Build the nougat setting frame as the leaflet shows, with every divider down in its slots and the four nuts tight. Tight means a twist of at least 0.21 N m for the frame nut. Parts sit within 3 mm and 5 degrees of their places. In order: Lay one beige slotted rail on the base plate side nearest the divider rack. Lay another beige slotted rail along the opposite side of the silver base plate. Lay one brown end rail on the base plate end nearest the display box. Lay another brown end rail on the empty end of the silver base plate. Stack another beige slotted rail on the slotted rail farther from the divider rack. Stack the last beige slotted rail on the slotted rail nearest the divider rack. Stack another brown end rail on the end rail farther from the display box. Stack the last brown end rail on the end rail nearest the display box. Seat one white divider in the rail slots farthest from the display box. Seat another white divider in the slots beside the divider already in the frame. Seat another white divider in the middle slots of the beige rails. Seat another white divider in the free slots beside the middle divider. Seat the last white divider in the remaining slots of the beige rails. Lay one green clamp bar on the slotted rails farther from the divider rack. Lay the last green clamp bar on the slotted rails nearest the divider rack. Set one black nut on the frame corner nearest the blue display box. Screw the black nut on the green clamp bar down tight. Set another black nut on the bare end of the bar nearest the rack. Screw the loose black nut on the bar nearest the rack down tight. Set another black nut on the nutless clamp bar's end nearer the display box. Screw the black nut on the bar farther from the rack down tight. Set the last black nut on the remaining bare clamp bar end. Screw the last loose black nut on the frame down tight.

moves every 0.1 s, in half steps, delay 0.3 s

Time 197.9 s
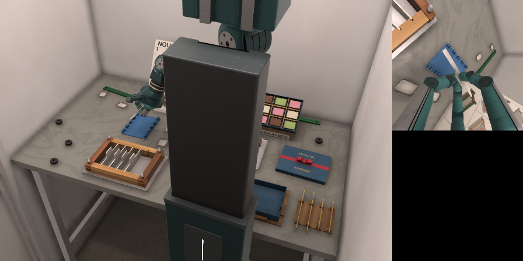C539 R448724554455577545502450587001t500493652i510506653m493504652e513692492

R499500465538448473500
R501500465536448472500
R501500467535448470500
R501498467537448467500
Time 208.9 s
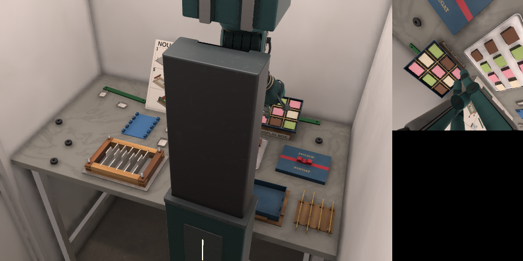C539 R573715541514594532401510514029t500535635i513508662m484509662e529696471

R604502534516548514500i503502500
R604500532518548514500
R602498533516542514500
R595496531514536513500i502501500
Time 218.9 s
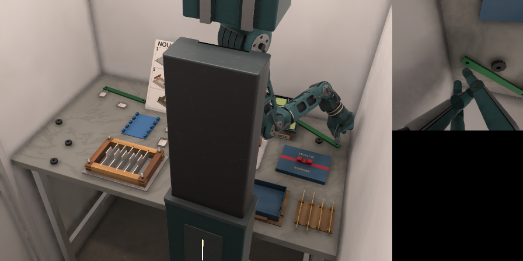C539 R638738536537588531437500578031t500535635i516509662m484509662e553691491

R460496504
R474498503
hold
R498500501
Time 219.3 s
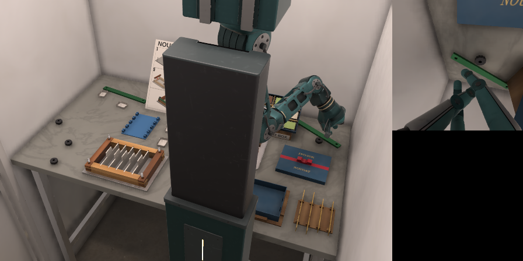C539 R627734536537588530437500578031t500535635i515509661m484509662e546693488

hold
hold
Rt500495505i503502501m497501501
Rt500469520i518510502m483510502
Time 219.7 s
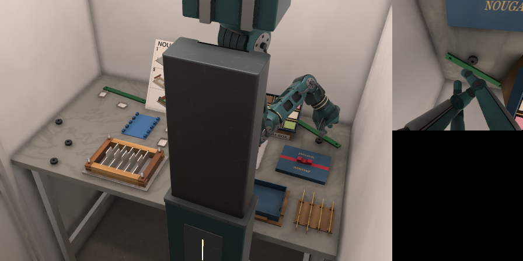C539 R625734537537588530437500578031t500535635i515509661m484509662e545693488

Rt500437527i538522499m463521499
Rt500410518i545526494m456525494
Rt500413499i542524489m458524489
Rt500445491
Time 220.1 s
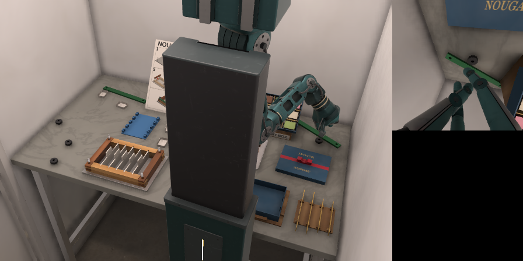C539 R625734537537588530437500578035t500505655i531518663m469518664e545693488

Rt500472490
Rm495503497
hold
R499500504t500507500i495497500m504497500
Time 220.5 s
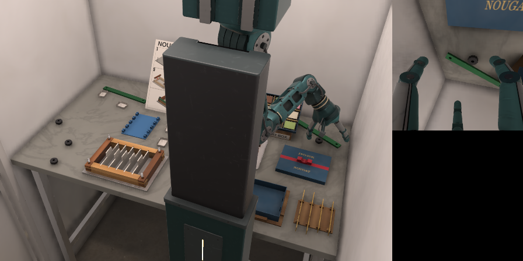C539 R625734537537588530437500578147t500420655i571541653m428541654e545693488

R497500511498498501500t500514500i490494500m509495500
R497500521491490505500t500513500i490494500m510494500
R496500532482482509500t500508500i490495500m509495500
R497502544473474515500t500504500i490494500m509495500
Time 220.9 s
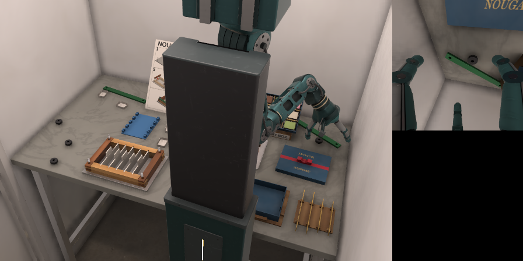C539 R625734538537588530436500577138t500424653i567539653m432539653e546693488

R496508555466464521500t500503500i490494500m509495500
R495512559465458524500t500504500i490494500m509495500
R496518555465458526500t500506500i490494500m509495500
R496524547473464524500t500508500i490494500m509495500
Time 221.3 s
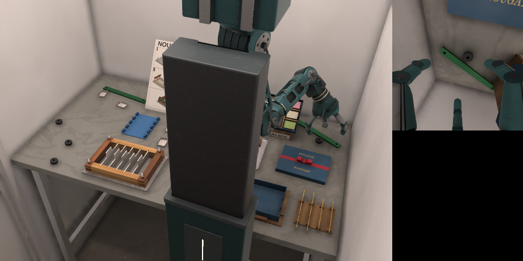C539 R623735546522596519422506563113t500433653i555532653m444532653e553688498

R497530536482472519500t500508500i490494500m510494500
R495530522491484513500t500508499i490494495m510494499
R498524509497494505500t500508500i490494491m510494495
R501516502t500508500i490494486m510494490
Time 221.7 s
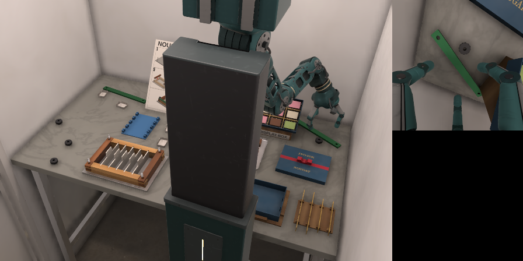C539 R622741556502600501408502539090t500442653i543525653m455526653e562679512

Rt500510498i494496491m511494485
Rt500512493i496498493m506497491
Rt500512490i497499497m503498494
Rt500512487m502499498
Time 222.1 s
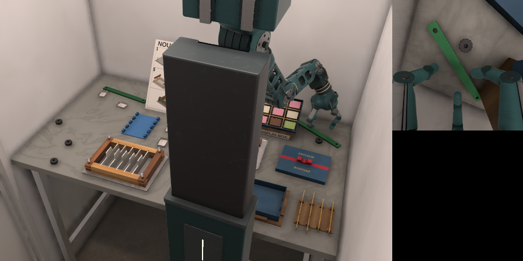C539 R622744557500600500407500536062t500452652i530517640m469518643e564677514

Rt500509495i496498497m505497496
Rt500509499i487492492m514492492
Rt500497502i501500500m499500500
R500510500t500499496i503502502m497502502
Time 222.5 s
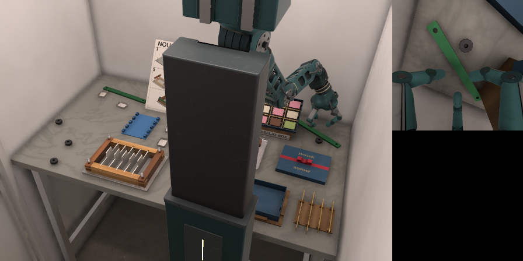C539 R622744557500600500407500536046t500468639i527515636m473515637e564677513

R498520499t500498497i507504504m493504504
R500532500t500501496
R502542499
R502538499t500500499
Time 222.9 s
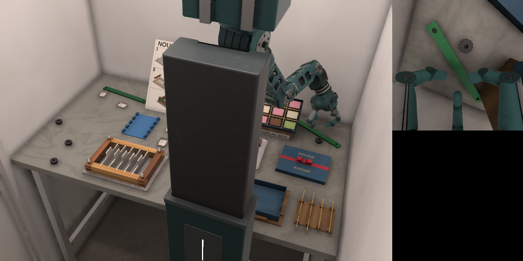C539 R622746557500600500407500536043t500469638i525515636m475515636e564677514

R500528500
R500520500
R500516500
R498512501
